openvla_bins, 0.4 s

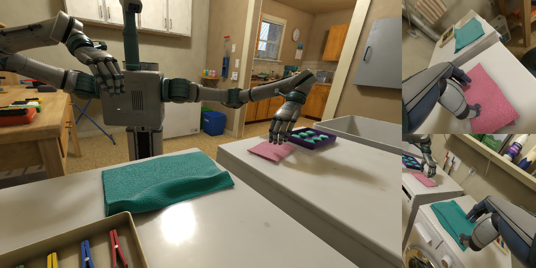R -247 -124 522, 23 93 29, 80 -1 -60, 36, tips 15 22 122, 21 73 123, 4 73 123, -13 74 120, -28 75 108. L 280 12 667, -4 93 36, 71 -23 66, 55, tips 15 -12 122, 21 -82 123, 4 -83 123, -13 -83 119, -27 -84 106. Camera 284, 5 -93 -35

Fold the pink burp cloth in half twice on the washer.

128 128 128 128 128 128 100 128 128 128 128 128 128 128 128 128 128 128 128 128 128 128 119 130 130 128 128 128 152 128 128 128 128 128 128 128 128 128 128 128 128 128 128 128
